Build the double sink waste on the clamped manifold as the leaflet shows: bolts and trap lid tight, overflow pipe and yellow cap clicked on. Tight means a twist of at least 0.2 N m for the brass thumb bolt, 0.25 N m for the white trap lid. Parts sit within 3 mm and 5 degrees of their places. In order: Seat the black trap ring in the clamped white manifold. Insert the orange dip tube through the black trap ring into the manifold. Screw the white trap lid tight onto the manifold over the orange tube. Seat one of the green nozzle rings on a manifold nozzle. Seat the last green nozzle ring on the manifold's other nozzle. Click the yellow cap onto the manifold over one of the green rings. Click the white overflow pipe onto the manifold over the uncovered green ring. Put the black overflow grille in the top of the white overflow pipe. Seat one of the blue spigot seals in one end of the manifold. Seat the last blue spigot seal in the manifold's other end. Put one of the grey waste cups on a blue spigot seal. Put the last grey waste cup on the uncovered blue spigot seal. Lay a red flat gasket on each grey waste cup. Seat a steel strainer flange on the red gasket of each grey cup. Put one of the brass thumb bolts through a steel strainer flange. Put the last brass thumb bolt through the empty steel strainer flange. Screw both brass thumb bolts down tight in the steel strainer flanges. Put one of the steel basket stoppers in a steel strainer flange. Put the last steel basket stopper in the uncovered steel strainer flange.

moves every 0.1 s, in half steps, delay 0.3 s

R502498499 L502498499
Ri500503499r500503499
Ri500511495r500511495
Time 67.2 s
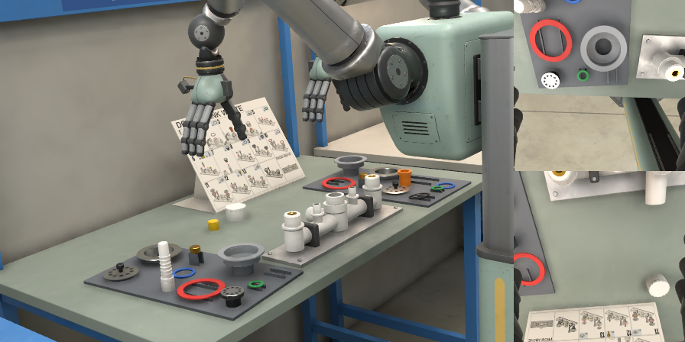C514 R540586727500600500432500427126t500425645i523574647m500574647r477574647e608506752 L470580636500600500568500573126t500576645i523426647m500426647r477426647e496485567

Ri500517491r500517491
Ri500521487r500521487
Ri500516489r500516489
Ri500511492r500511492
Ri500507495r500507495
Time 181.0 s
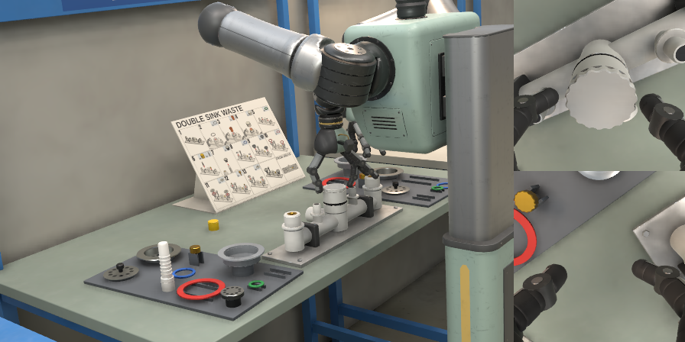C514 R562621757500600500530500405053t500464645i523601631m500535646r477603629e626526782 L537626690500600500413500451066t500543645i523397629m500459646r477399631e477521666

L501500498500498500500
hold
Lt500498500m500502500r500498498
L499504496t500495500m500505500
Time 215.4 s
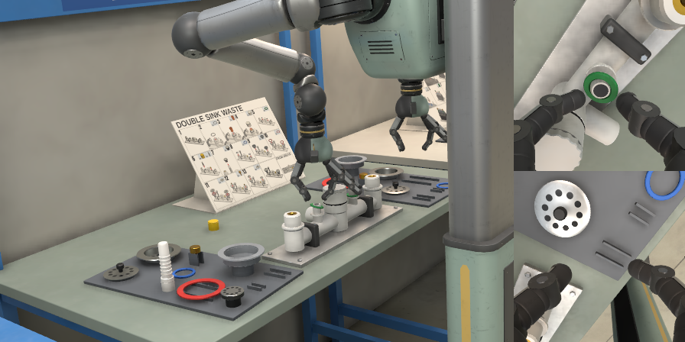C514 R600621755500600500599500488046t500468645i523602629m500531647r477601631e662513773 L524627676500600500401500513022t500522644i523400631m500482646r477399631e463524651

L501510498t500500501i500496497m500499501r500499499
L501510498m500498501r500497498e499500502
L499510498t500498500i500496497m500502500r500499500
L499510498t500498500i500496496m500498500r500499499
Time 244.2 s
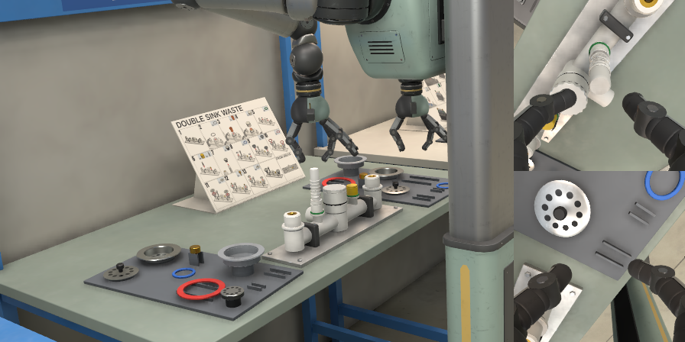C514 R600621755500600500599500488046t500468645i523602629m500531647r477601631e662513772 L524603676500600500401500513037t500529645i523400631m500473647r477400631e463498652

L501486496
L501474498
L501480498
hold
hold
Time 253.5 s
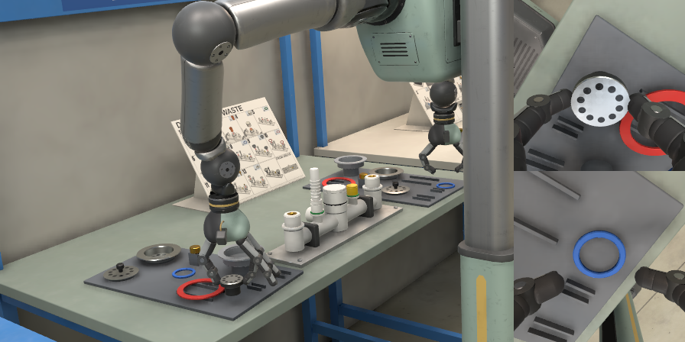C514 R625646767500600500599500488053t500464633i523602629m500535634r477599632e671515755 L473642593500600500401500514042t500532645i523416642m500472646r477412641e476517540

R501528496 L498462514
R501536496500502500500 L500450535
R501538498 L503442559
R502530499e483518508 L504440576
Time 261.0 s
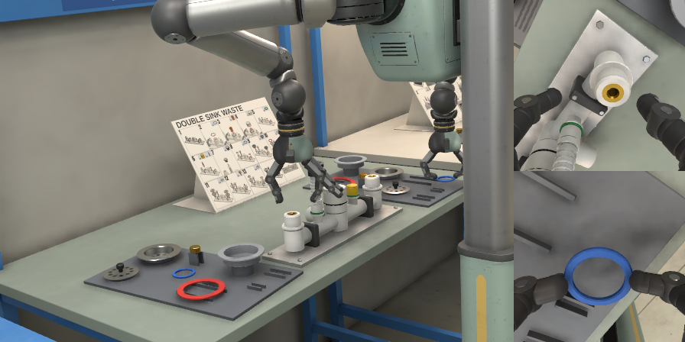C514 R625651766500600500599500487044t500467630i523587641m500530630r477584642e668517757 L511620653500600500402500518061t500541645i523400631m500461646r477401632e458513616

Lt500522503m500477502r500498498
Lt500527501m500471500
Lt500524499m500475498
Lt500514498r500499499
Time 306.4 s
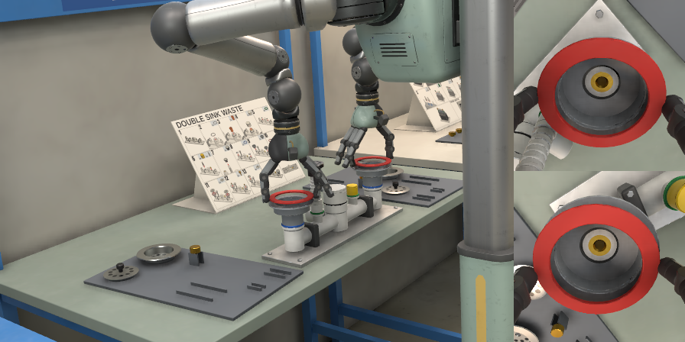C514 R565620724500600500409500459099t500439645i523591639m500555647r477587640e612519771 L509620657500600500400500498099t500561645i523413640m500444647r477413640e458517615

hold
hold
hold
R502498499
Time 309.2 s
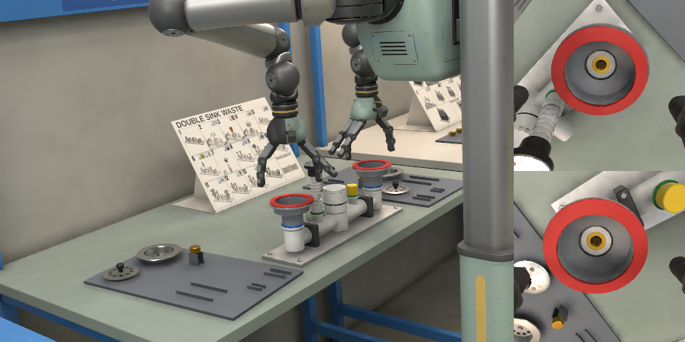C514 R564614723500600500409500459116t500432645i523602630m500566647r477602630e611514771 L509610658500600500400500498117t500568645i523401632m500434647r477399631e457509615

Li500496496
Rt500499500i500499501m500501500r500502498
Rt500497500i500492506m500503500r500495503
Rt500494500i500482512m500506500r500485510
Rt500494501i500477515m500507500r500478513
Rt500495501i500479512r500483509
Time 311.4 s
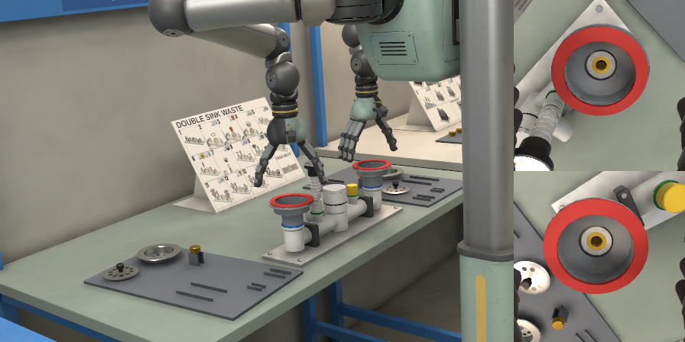C514 R564614723500600500409500459126t500424645i523574647m500574647r477573646e611514771 L508610658500600500400500498126t500575645i523426647m500426647r477426646e458509615

R520492565t500501500i500499500m500498500r500499500 L449448502t500499500i500502500m500502500r500501500e496434457
R524500580t500502500i500499500m500499500 L424462504t500498500i500502500m500501500e496446444
R528508588t500503500i500498500m500498500r500498500 L407486506t500498500i500501500m500501500r500501500e496478443
R530516588t500499499i500500499m500500499r500500499 L398510505498498499500t500501499i500500499m500499499r500500499e494502450
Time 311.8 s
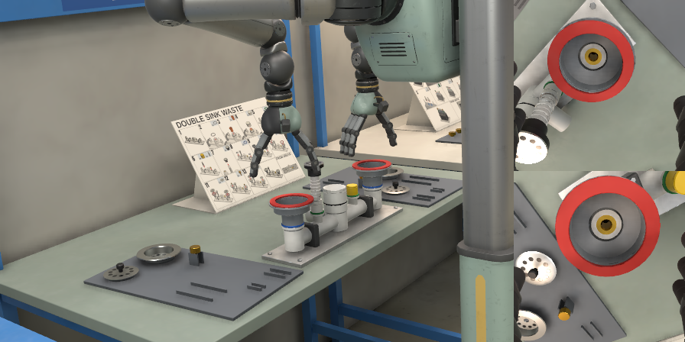C514 R567611732500600500408500460125t500428646i523572647m500571647r477570647e621512772 L502601658500600500400500499125t500571646i523429647m500429648r477429647e457500610

R529520586t500499500m500500499r500499500 L399524510t500501500r500500499e496512472
R528522588502502501500t500498499r500501500 L400534512t500498500i500502500m500501500r500502500e495524482
R529526586 L407540512t500501499i500499500m500499500r500499500e495530488
R527528585 L409546511i500499500m500501500r500499500
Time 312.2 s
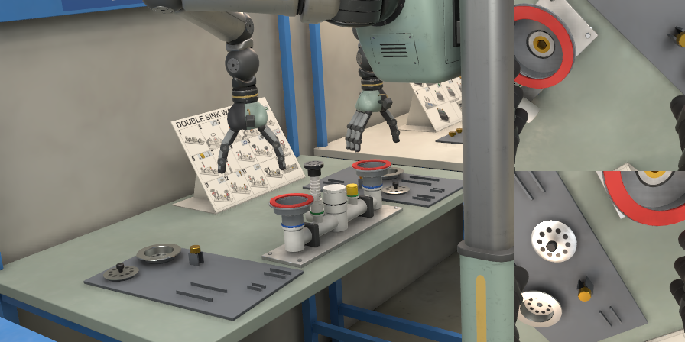C514 R573614752500600500408500460123t500429646i523570647m500570647r477569647e637511770 L481602660500600500400500498124t500571646i523431647m500429647r477431647e456498600

R524528582500502500500 L409550511502498501500
R522528582 L411552513
R522530586i500499500 L411556511
R524534587 L416558510
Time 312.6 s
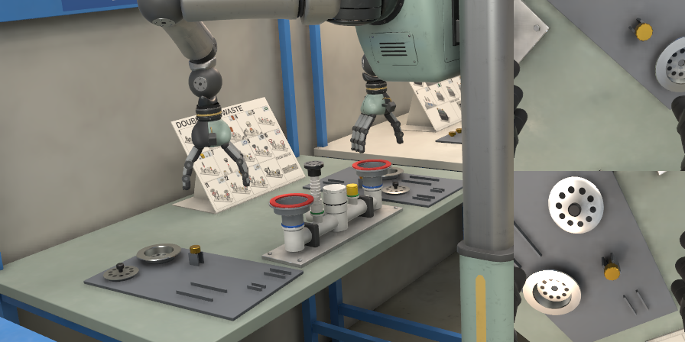C514 R579621771500600499408500461124t500428645i523570646m500570646r477570647e643512769 L460612664501600500400501497124t500571645i523430647m500430647r477430646e455504599

R527540585502502501500 L416560508
R526542581e471512506 L419562505
R525542572 L424562503501498502500
R518540560 L435558502
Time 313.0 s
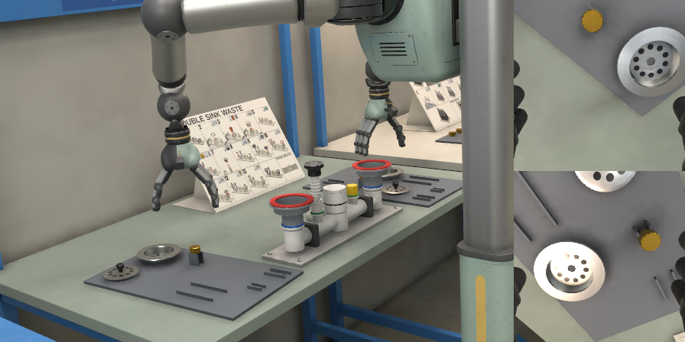C514 R584630792500600499407500462124t500428645i523569646m500570646r477570647e641515769 L439627667501600500400501497124t500572645i523430647m500430647r477430646e456512606

R511538539 L456550501
R507528519 L477534499
R505512506 L492514498
L499500498
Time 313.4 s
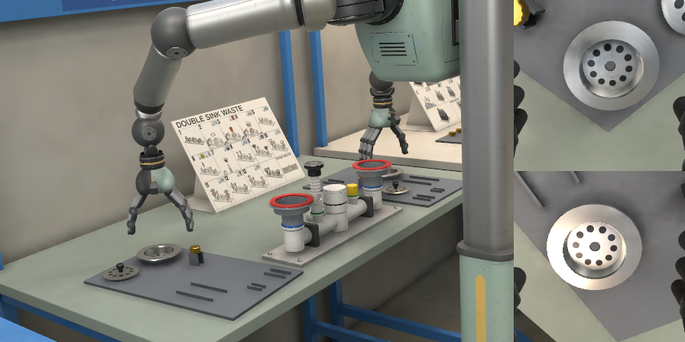C514 R588639804500600499407500462124t500428645i523569646m500570646r477570647e635519770 L427638667501600500400501496124t500572645i523430647m500430647r477430646e459521615

hold
hold
hold
hold
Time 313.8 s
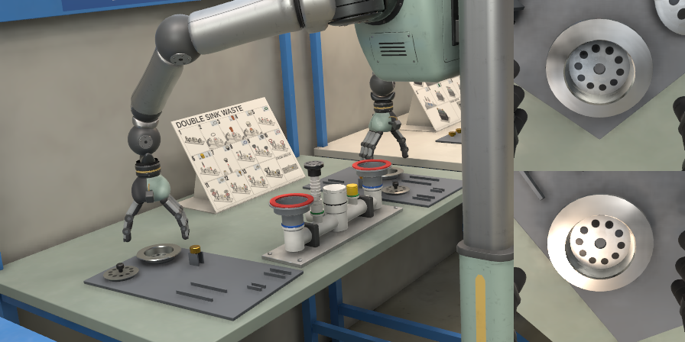C514 R588640805500600500407500462124t500428645i523569646m500570646r477570647e634520770 L425640667500600500400500496124t500572645i523430647m500430647r477430646e459523616

L501500496
L501500496
hold
hold
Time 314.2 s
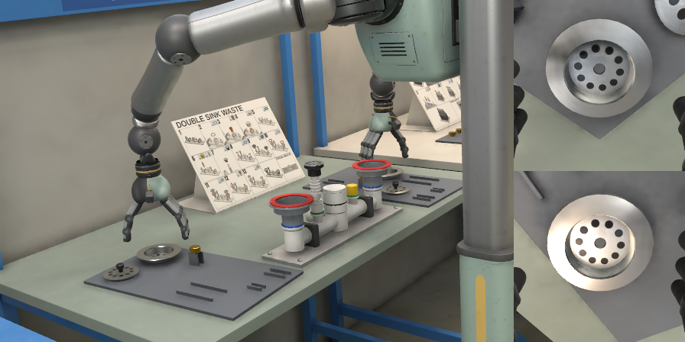C514 R588640805500600500407500462124t500428645i523569646m500570646r477570647e634520770 L425641668500600500400500496124t500572645i523430647m500430647r477430646e459523616

hold
R499512496 L500512494
R498526493 L501526490
R500534494 L501536488
R499534496 L500536492500500500500
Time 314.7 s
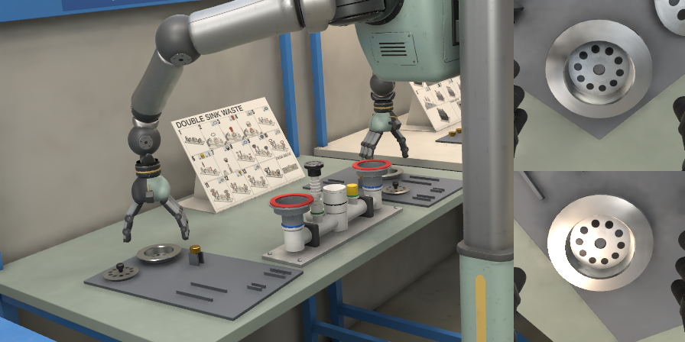C514 R588641805500600500407500462124t500428645i523569646m500570646r477570647e634520770 L425642667500600500400500496124t500572645i523430647m500430647r477430646e459524617

R501530496 L502530494
R501520496 L503518497
R501508498 L504508499
hold
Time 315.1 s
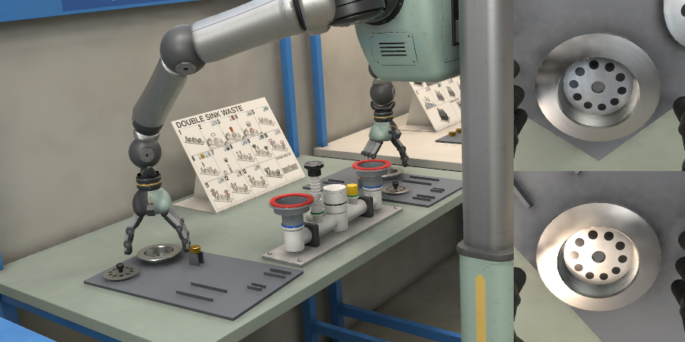C514 R588650804500600500407500462124t500428645i523569646m500570646r477570647e630525769 L425650666500600500400500496124t500572645i523430647m500430647r477430646e461530619

L501498496
hold
hold
hold
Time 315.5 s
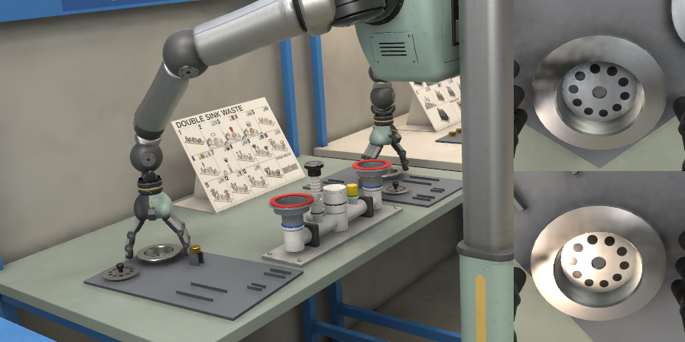C514 R588651804500600500407500462124t500428645i523569646m500570646r477570647e630526769 L426651666500600500400500496124t500572645i523430647m500430647r477430646e462530619

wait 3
R501500496t500504500i500496500m500496500r500497500 L502502499t500496500i500503500m500503500r500504500
R499502496t500507500i500493500m500492500r500493500 L502506501t500492500i500507500m500506500r500507500
Rt500510500i500490500m500490500r500491500 L502504501t500490500i500510500m500509500r500510500
Rt500510500i500495500m500494500r500490500 Lt500490500i500510500m500510500r500510500
Rt500508500i500495500m500495500r500496500 Lt500493500i500504500m500503500r500505500
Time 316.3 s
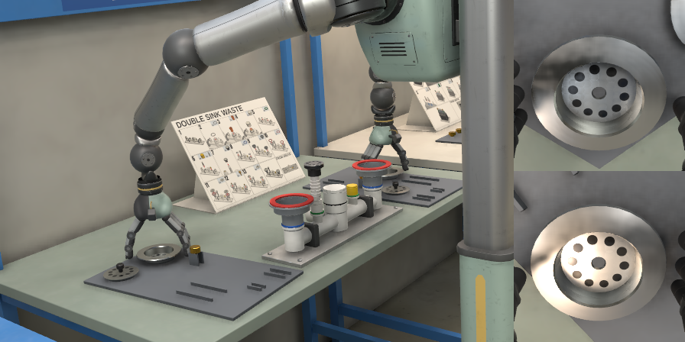C514 R588651804500600500407500462120t500430645i523567647m500568646r477568647e630526769 L426651666500600500400500496120t500570645i523432647m500432647r477432647e462531620

R501498496t500494500i500496500m500499500r500496500 Lt500499500i500499500m500499499r500501500
Rt500496500i500499500m500497501r500501500 Lt500502501i500500501m500501500r500500501
Rt500501501i500498500m500495501r500499500 Lt500499502i500502501m500505501r500502501
Rt500508501i500496501m500493501r500496500 Li500503500m500504501
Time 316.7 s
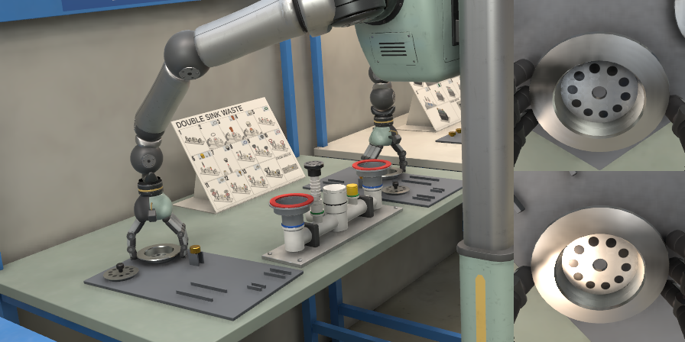C514 R588651804500600500407500462105t500439645i523559647m500561646r477559647e629526769 L426652666500600500400500496105t500561645i523441647m500439647r477442647e462531620

Rt500508501 Lt500494501i500505500m500505501r500505500
Ri500496500m500494500r500496500
R501496498t500507501i500497500m500492501 Lm500505500
R501494496 L503494497t500495500i500503500m500506500
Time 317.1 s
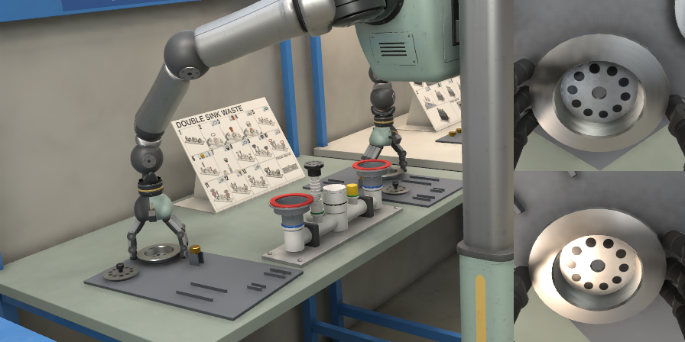C514 R588651804500600500407500462104t500437646i523556647m500559647r477556647e629526769 L426652666500600500400500496105t500562646i523443647m500440647r477443647e462531620

R501490496r500497500 L503490497t500494500r500503500
R501484498 L501486496i500503500
R501480498 L501482498e498484506
R503476497 L502476499
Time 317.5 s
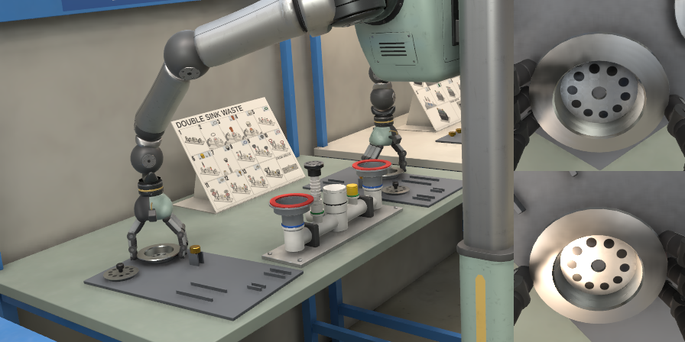C514 R588651804500600500407500462103t500437646i523554647m500558646r477555647e630526769 L426651666500600500400500496103t500562646i523445647m500441646r477446647e462531619

R502472499 L505472497
R501480498 L501480496
hold
L501498498
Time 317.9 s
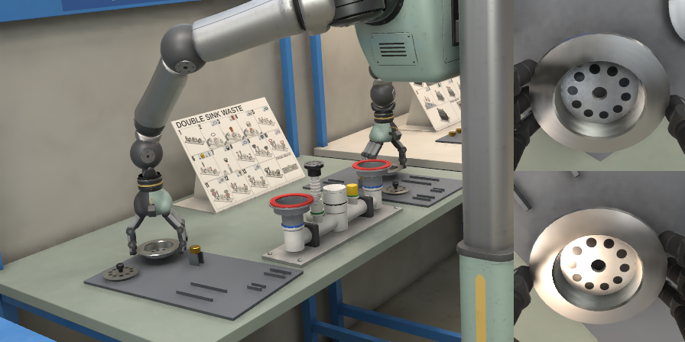C514 R588646804500600500407500462103t500437645i523554647m500558647r477555647e632523769 L426646667500600500400500496103t500562645i523445647m500441646r477446647e460526618

hold
R501494496 L503494497
R500480494e494490505 L506480493
R496464486e503476503 L510462486
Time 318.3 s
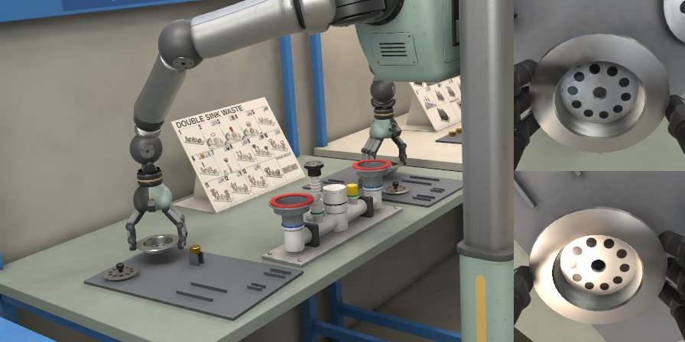C514 R588645804500600500407500462103t500437645i523554647m500558647r477555647e633523770 L426646666500600500400500496103t500562645i523445647m500441646r477446647e460526618

R491448468e514472502 L523446471
R486440450e523472499 L537436459
R481440436e526478497 L551434448
R479444425 L563438444
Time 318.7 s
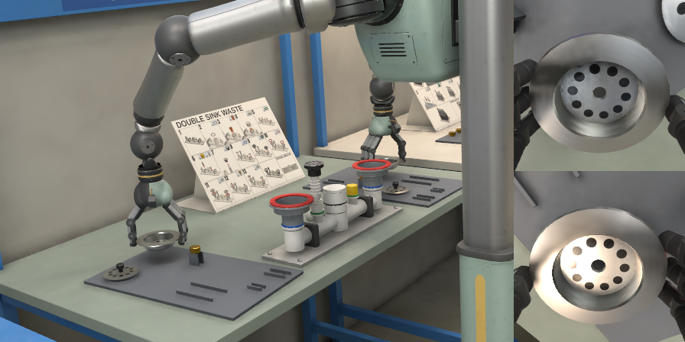C514 R587641802500600500407500462103t500437645i523554647m500558647r477555647e636518770 L428640665500600500400500496103t500562645i523445647m500441646r477446647e457520611

R478450420 L572450446498502499500
R476458418501498498500 L576458454
R479464415 L582464462
R478464414e493496502 L586466469501500498500e503482461
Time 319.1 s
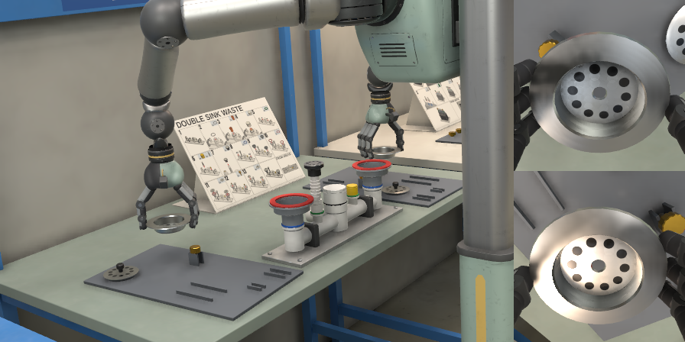C514 R583628788499600500407500462103t500437645i523554647m500558647r477555647e642514769 L439627654499600500400499496103t500562645i523445647m500441646r477446647e455510593

R480468413e486490504 L591468475e505484476
R479472408e475490507 L599472482e501490488
R477470410498498499500 L599476490e500496506
R476470412 L594480499498502499500
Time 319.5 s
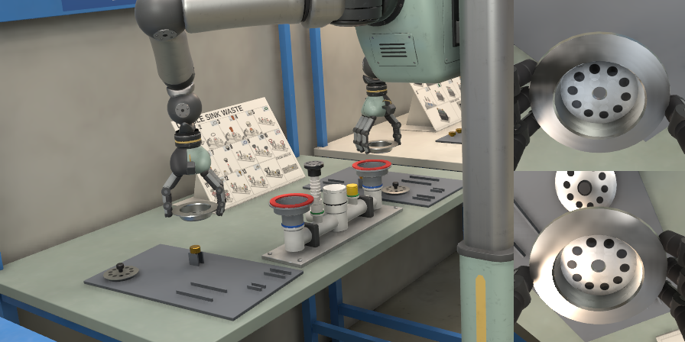C514 R578620770500600501408501462103t500437645i523554647m500558647r477555647e642512769 L458619646499600500400499497103t500562645i523445647m500441646r477446647e456507583

R474474411 L595484510
R475478409 L599490519
R477482410 L596492527501500498500
R479486410500498500500e425498507 L593494530e500506592
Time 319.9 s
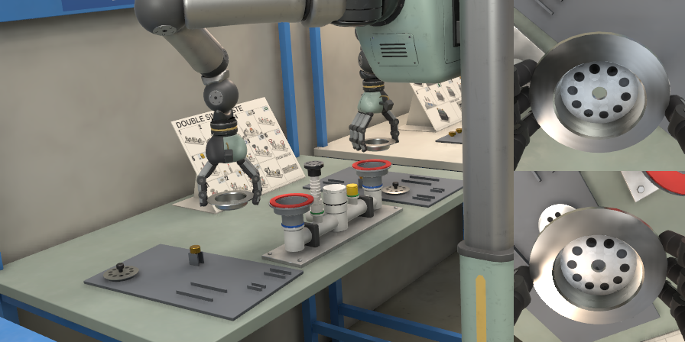C514 R572614750500600501408501461103t500437645i523554647m500558647r477555647e633511771 L479614645499600500400499498103t500562645i523445647m500441646r477446647e456506588

R481498417e420504501 L585496538e507506602
R481510430e424516496 L573502543500502500500e512512600
R488522457e453520496 L547514531e511518568
R494528484e482520497 L523522513501500498500e505520531
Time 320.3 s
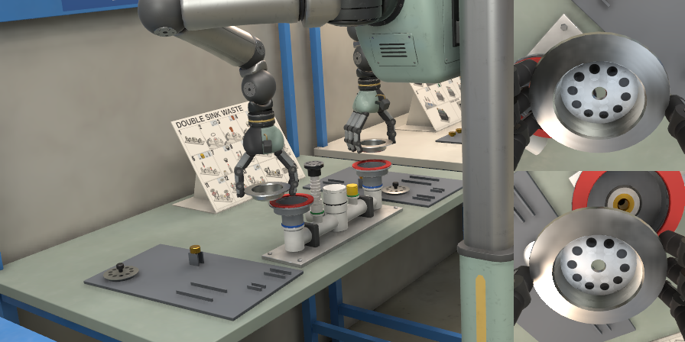C514 R567611730500600501408501460103t500437645i523554647m500558647r477555647e617512772 L499613652500600500400500498103t500562645i523445647m500441646r477446647e456508607

R500518494e498510501 L510516503
hold
R501496498499500502500
R501498498 L501498496
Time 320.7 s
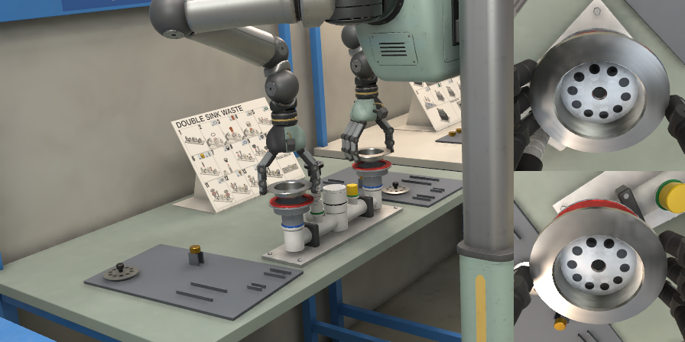C514 R565617723501600500408501460103t500437645i523554647m500558647r477555647e610516771 L508617658500600500400500498103t500562645i523445647m500441646r477446647e458511617

hold
hold
R504498499
R508498500 L500498500
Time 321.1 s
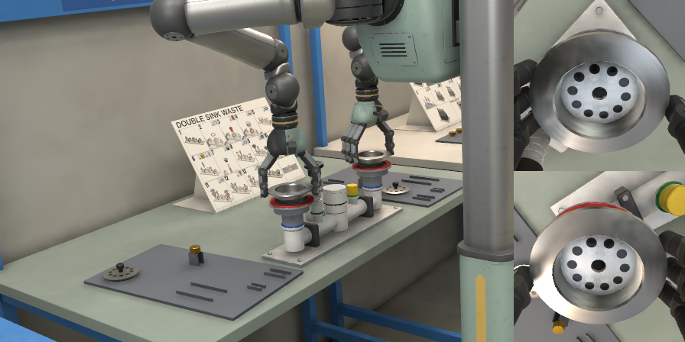C514 R565616723500600500408500460103t500437645i523554647m500558647r477555647e611516771 L508617657500600500400500498103t500562645i523445647m500441646r477446647e458511617

hold
L501498498
hold
hold
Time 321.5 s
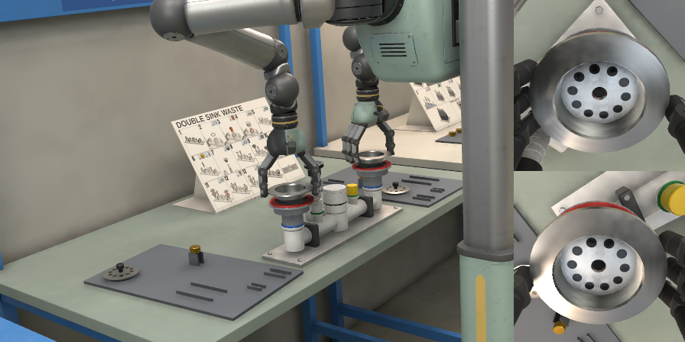C514 R565616723500600500408500460103t500437645i523554647m500558647r477555647e612516771 L508617658500600500400500498103t500562645i523445647m500441646r477446647e458511617

hold
R499498496
R500500494 L501500496
R502506494 L501504496
R503512497 L501510498
